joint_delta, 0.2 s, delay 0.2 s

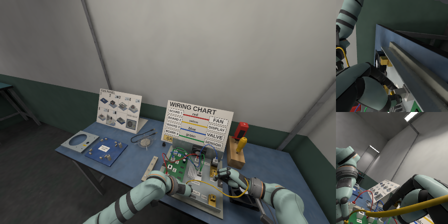R joints -9 19 11 121 118 -77 -28, 352 -183 163, 24 72 -65, 52 47 71, 0, tips -4 38 99, 16 35 101, 5 38 53. L joints 22 15 -47 110 53 -68 -44, 363 -72 56, 57 -21 -80, 32 95 -2, 0, tips 12 -32 103, 14 -50 105, 5 -38 53. Torso joints 296. Base. Camera 121 2 644, 82 3 -56, 3 -100 0

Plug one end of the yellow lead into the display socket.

R533553484519462473565500t519519493i503487492m500500500 L495497503496499503491500t500493498i501507498m500500500 B500500500
